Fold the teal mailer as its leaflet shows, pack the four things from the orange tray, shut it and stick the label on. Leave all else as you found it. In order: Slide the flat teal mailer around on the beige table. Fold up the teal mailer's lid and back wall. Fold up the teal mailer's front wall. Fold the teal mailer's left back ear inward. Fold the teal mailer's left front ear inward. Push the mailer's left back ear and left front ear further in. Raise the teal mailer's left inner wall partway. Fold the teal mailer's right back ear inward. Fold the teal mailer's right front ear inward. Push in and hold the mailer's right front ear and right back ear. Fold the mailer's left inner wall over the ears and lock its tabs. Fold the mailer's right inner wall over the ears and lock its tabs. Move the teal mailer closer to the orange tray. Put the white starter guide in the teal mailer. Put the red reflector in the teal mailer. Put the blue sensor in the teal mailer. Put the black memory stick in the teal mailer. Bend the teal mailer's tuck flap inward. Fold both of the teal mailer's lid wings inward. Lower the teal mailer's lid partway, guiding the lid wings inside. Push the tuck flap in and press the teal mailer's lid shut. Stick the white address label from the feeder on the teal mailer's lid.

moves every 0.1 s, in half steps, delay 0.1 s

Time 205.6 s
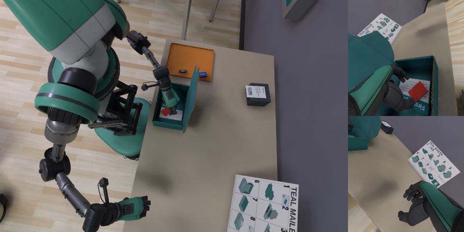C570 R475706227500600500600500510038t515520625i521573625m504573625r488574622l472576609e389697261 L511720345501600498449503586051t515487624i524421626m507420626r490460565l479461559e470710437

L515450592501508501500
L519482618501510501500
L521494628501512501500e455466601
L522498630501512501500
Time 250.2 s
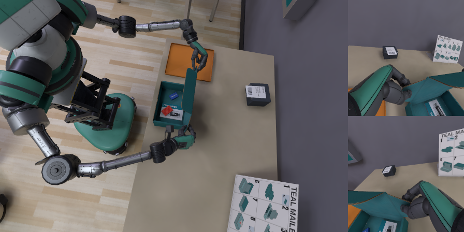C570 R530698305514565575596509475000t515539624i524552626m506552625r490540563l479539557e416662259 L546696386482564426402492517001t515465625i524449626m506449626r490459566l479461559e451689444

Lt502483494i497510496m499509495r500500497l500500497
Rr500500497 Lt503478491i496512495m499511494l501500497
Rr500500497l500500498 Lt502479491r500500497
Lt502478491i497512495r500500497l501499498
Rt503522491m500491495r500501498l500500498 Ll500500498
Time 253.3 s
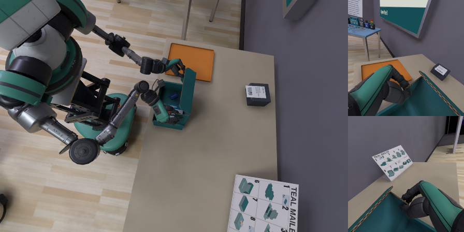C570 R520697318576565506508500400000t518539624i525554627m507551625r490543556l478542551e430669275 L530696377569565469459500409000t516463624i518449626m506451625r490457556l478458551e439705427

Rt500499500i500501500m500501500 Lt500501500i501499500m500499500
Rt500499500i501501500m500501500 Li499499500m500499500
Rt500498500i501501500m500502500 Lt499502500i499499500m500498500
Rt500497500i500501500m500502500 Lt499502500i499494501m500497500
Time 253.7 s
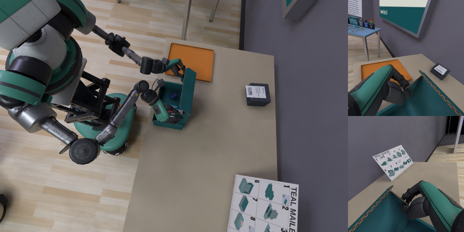C570 R520697319576565507509500400003t518537625i526557627m507553625r490543556l478542551e430669275 L530696376569565469459500409002t517466624i519448626m506450625r490457556l478458551e439705426

Rt499494500i500507500m500507500r500499501l500499501 Lt499505500i499491501m500491500r500501502l500501501
Rt499489500i500513499m500514499r500499502l501497503 Lt499510500i501483499m500486501r500502504l500501503
Rt498487500i498514497m500519499r500499505l500499504 Lt499513500i503478496m500484500r500504505l501502506
Rt498492500i498513496m499516499r500499504l500499503 Lt500508500i505478495m500488501r500502506l501501504
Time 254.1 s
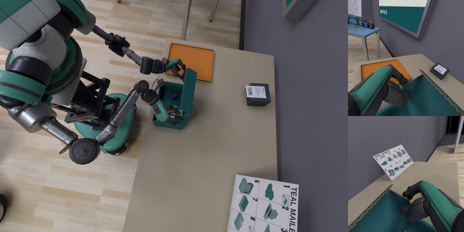C570 R520697319575565507509500400026t517527625i526569626m507567625r490542558l479539553e430669275 L530696376569566468458500409025t515475625i520434626m506436625r490459559l478459553e439705426

Ri498504499m498511500r500499506l500500506 Lt500502500i504485497m500493500
Ri498499500m498505500r500499505 Li502501501m500496500r500500504l500500502
Ri499496501m499501500r500499505 Li501509502r500500502
Ri499495501m500494501r500500502 Li500509502r500500502
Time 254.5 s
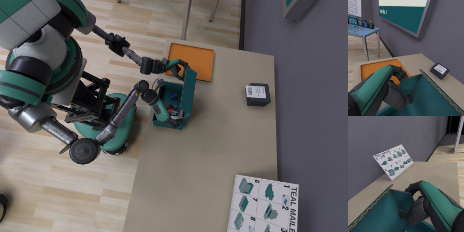C570 R520697319575565507509500400038t515524625i523574625m505578624r490540565l478539559e430669275 L530696376569566468458500409036t515477625i524425625m506427626r490460564l478460557e439705426

Ri500494500m501493501r500500501 Li500505501m500501500r500500502l500500502
Ri500494500m501493501 Lm500502499
Ri500495500 Li500503500m500503499
Ri500496500m500497500l501500501 Ll501501501
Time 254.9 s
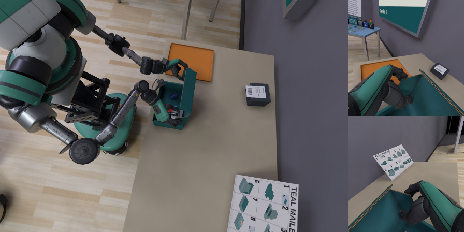C570 R520697319575565507509500400032t515524625i524570626m506571626r490540565l478539559e430669275 L530696376569566468458500409033t515477625i524429626m506428625r490460566l478460559e439705426

Li500503500m500503500
Ri500497499
R497498500 L497498500i499502499
R486490495 L489488509i499502499m500502500
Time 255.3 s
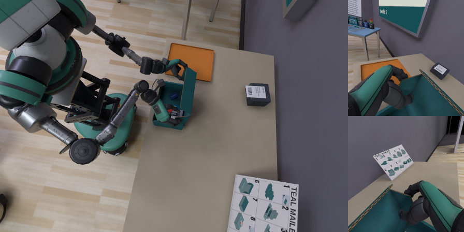C570 R520697319575565507509500400030t515524625i524569625m506569626r490540566l479539560e430669275 L530696376569566468458500409031t515477625i524430626m506430625r490460566l479461560e439705426

R474480484500498500500m500501500 L481478523500502500500
R463468464501490499500i500499500 L477468547497510500500
R461464443503478500500 L480466567497522500500i500499500
R476474424506460500500i500502500e400466402 L502476579496540501500
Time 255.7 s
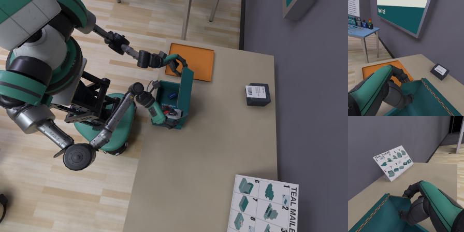C570 R514692313575565513516501401030t515524625i524568625m506570626r490540566l479539560e423667265 L526691384566565463452498412030t515477625i523432625m506431625r490460566l479461560e436706434

R498492415506444500500e381460402 L526492580496556501500m500499500
R512502412507436498500 L541502578493564502500
R518504418507434498500 L544504573492566500500e477468605
R520504436510434498500 L542504554492564500500
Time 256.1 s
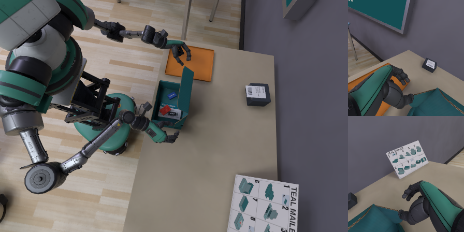C570 R514692298563564544554505416031t515524625i524569625m506570626r490540566l479539560e401660250 L532690398544564437421494439031t515476625i523430625m506430625r490460566l479461560e431703455

R523506456510436498500 L537508536492562500500
R525508477508442497500 L531510514492556500500
R528508491507450496500 L527510501492548500500
R527510501506456497500 L524510490494544500500
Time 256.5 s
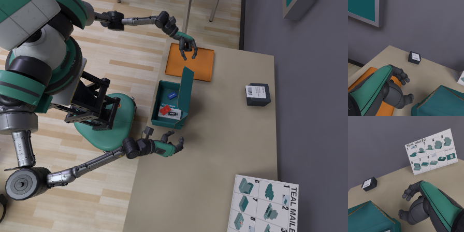C570 R518693293538560571585509447031t515524625i524570625m506570626r490540566l479539560e397657248 L537692401513560421403492478031t515476625i523430625m506430625r490460566l479461560e433696463

R528508502504458499500 L522512488494544500500
R527508504504458499500 L524512487494544500500
R527510507506454497500 L524512487493544502500
R530512509506448497500 L527514484496550501500
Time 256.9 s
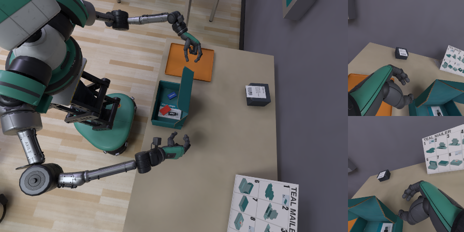C570 R522695294518557580595510471031t515524625i524570625m506570626r490540566l479539560e406662252 L540694399491557418401491505031t515476625i523430625m506430625r490460566l479461560e442692458

R533514512507444496500 L529514481494554500500
R531514514504450493500 L529512478496548496500
R529514514500460492500 L525512480498538490500
R523508511494476489500 L517510486504524487500
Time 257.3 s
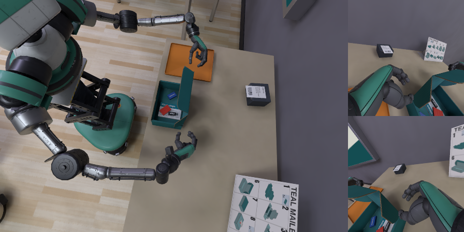C570 R528698297492555583600507505031t515524625i524570625m506570626r490540566l479539560e424667267 L545697394465554424408494538031t515476625i523430625m506430625r490460566l479461560e456680445

R514504508491490489500 L510506487504510487500
R506504503 L504504493504502490500
hold
R500500500499502499500
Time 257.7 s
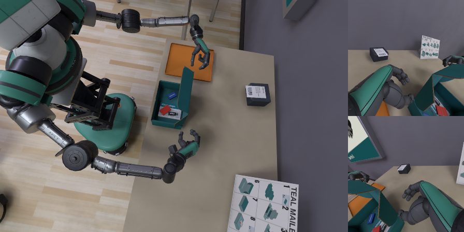C570 R530699298491558581599502510031t515524625i524570625m506570626r490540566l479539560e428666271 L546697392465558427409499543031t515476625i523430625m506430625r490460566l479461560e458677442

R501500499
hold
R496500510500496500500 L493500493499502501500
R489500534503488500500 L480500475497510503500
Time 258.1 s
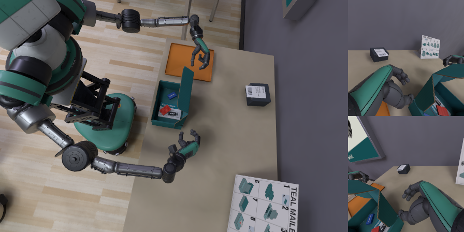C570 R530699298491558581599501510031t515524625i524570625m506570626r490540566l479539560e428666270 L546698392465558427410499543031t515476625i523430625m506430625r490460566l479461560e458677442

R485500553506482500500 L469500457496518504500
R488500558506482500500 L469500451496518501500
R493500554504486501500 L475500451496516501500
R497500552503488500500 L479500452497512500500
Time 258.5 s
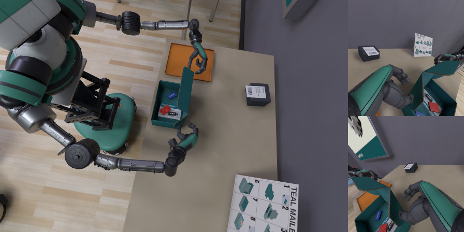C570 R527699309482556581598501521031t515524625i524570625m506570626r490540566l479539560e430668273 L540698383456556430415499553031t515476625i523430625m506430625r490460566l479461560e458679438

R495500551501490496500 L479498455496510496500
R488502550500490489500 L474502458497508489500
R477504541498492476500 L464504468495506476500
R461508529495496462500 L452508484492504459500
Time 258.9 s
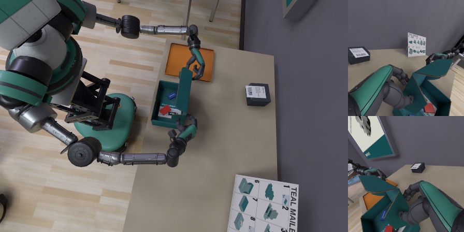C570 R525700318481557580596494528032t514523625i524570625m506570626r490540566l479539560e428671273 L535698375456558431419507558032t514478625i523430625m506430625r490460566l479461560e456684437

R448512519493500449500e420540439 L441512498489502448500t501498500
R441516515492500442500t501501500e413542444 L438516504488500444500
R444520512492500442500 L444520507489500445500
R452524509493500449500 L453524505489500451500
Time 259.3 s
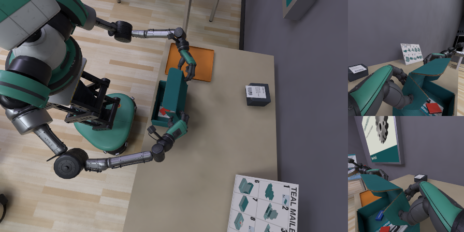C570 R514703321506566575585458530032t515523624i524570625m506570626r490540566l479539560e412679263 L524702376482566427429543556032t515477625i523430625m506430625r490460566l479461560e440700445

R459528508493500452500t501502500 L459528505491500452500i501500501
R459534508493500449500 L461534506491500449500
R462536505493500449500 L462536508491500452500t500498499
R469532503495500459500 L470530505492500459500i500501500
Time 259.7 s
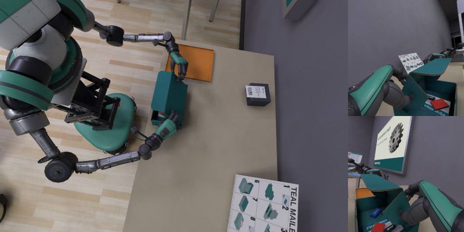C570 R508708322525565572569436533032t515524624i524571625m506570626r490540566l479539560e400689262 L518707377501565424445564554032t515477625i524429626m506430625r490460566l479461560e427710445

R482522502497500472500 L483522503495500473500
R493514502 L492512500497502486500t501498500i500502499
R499506501 Li500502499
Ri500497501 Li500503499
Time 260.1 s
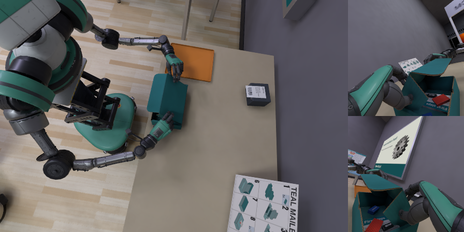C570 R506711322533562571561429535032t515524624i524571625m506570626r490540566l479539560e396694264 L516710378509562422454572552032t515477624i524429626m506430625r490460566l479461560e422712444

Ri500497500
hold
R500502497t501499499i500498499m500501499 L500500500501500501500t501497500
R498498473t501493500i500505500m500507500e496492490 L499500499507504501500i499503499
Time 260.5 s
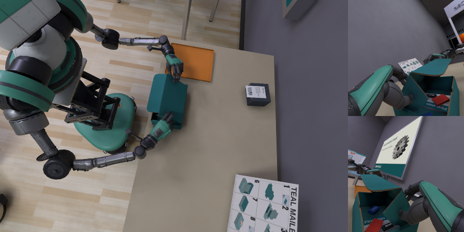C570 R506711322533562571561429534032t515524624i524571626m506570625r490540566l479539560e396694264 L516710378508562422454572552032t515477624i524429625m506430625r490460566l479461560e422712444

R495490445499502501500t502485500i499512500m500512500e487482479 L497498500514510500500
R486468439490514510500t501484499i499513499m500511500e469448451 L496496499518514501500
R478446454482526522500t500491500i500508500 L494496500518516501500
R474440478479530524500t499499500 L494498500514510500500i499505500
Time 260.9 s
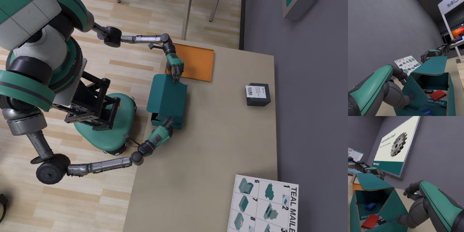C570 R504706312534569564569435533059t516509624i523583625m506582625r490540566l479539560e391684256 L515709378502571429458565564033t515477625i524428625m506430625r490460566l479461560e427709447

R477450492482528522500 Lt501497500
R483458498482524519500i500499500 Li500506500
R484458496483522517500 Li500507499
R484458496485522519500
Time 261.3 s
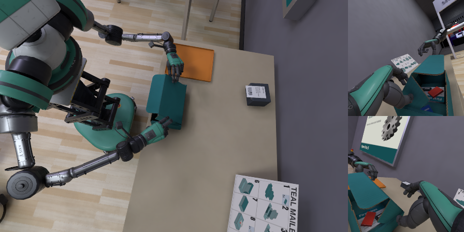C570 R499696310534582546583451526058t515510624i524583626m506583625r490540566l479539560e387664247 L515709378501572431460563566032t515476625i524428626m506430625r490460566l479461560e428708447

R484458496483524520500 Lt501498499
R484458496483526520500 Li499507498
R488460513482528522500
R493462551479530524500 Li499507498
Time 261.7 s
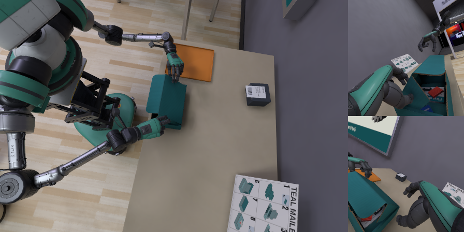C570 R496689309529590533592464517057t515510624i524583626m506583625r490540566l479539560e388657246 L514709378501572431460563566031t515476624i524429625m506430625r490460566l479461560e428708447

R500464592479532524500e610510533
R508474619479530522500
R511484630481526520500 Li499507499
R513488634482524519500
